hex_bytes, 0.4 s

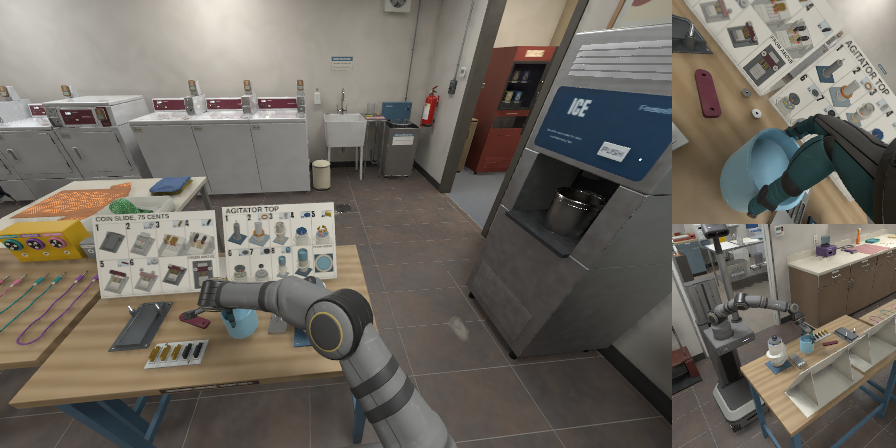R -301 616 458, 0 100 0, -21 0 98, 81, tips 12 -13 102, 18 88 105, 3 87 105. Base. Camera 717, 0 56 83, 100 0 0

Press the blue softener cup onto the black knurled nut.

70E7DD4638017F490219A800800800800800800800800800800800800
